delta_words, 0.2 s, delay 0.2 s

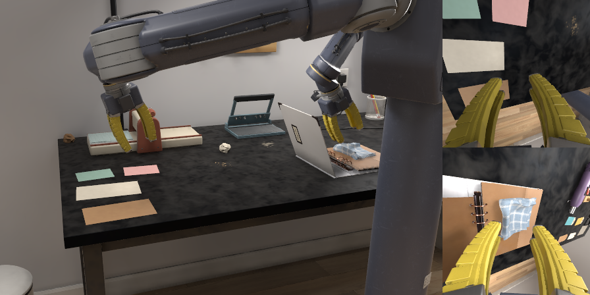R 419 405 1448, 44 88 18, 81 -48 33, 59. L -219 354 1163, 27 95 13, 86 -30 42, 51. Camera 1256, 0 30 95, 100 0 0

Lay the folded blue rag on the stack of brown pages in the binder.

R right 16 up 43 away 19 tipnear 6 tipleft 15 open 20 L away 1 close 1
